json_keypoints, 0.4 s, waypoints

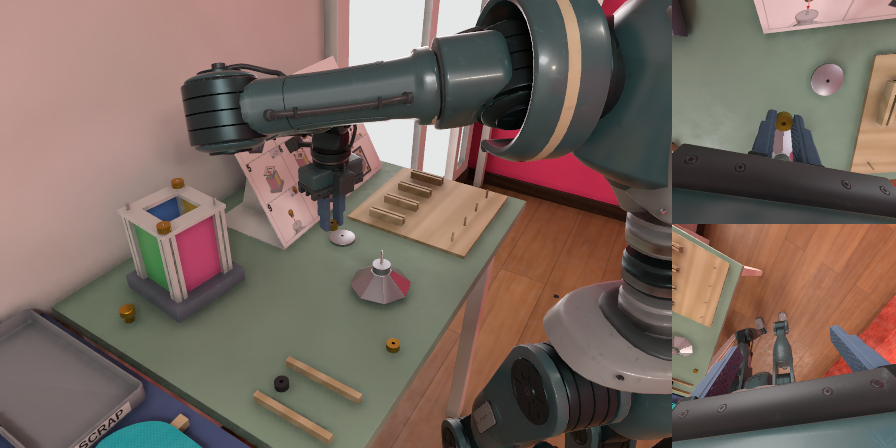R 357 -215 383, 0 0 -100, 0 -100 0, 110. L 335 384 88, 0 0 -100, 51 -86 0, 20. Base. Camera -458 493 614, 82 -12 -55, -15 -99 0
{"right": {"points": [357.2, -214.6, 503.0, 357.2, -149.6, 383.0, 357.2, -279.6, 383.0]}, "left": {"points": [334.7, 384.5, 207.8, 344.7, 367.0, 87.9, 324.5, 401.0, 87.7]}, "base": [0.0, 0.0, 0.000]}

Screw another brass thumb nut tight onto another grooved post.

{"right": {"points": [357.1, -214.6, 503.1, 357.1, -149.6, 383.1, 357.1, -279.6, 383.1]}, "left": {"points": [325.2, 413.2, 262.8, 337.7, 404.1, 142.8, 311.7, 421.6, 142.8]}}
